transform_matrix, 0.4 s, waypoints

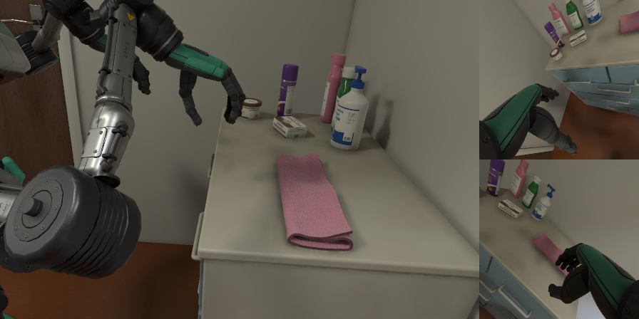R 521 -352 295, 15 -9 -98, 84 -52 18, 40, tips 15 19 124, 21 75 125, 4 74 126, -12 75 121, -28 77 109. L 514 -40 264, 0 0 -100, -100 0 0, 96, tips 15 12 123, 21 -106 124, 4 -106 125, -13 -107 122, -28 -104 102. Camera 125 -802 494, 66 62 -43, 71 -70 8
right matrix: 0.527 0.836 0.151 0.521 0.850 -0.520 -0.090 -0.352 0.003 0.175 -0.984 0.295; gripper: 0.040; thumb: 0.015 0.019 0.124; index: 0.021 0.075 0.125; middle: 0.004 0.074 0.126; ring: -0.012 0.075 0.121; little: -0.028 0.077 0.109
left matrix: 0.000 -1.000 0.002 0.514 -1.000 0.000 -0.001 -0.040 0.001 -0.002 -1.000 0.264; gripper: 0.096; thumb: 0.015 0.012 0.123; index: 0.021 -0.106 0.124; middle: 0.004 -0.106 0.125; ring: -0.013 -0.107 0.122; little: -0.028 -0.104 0.102

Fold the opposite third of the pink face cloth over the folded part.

done
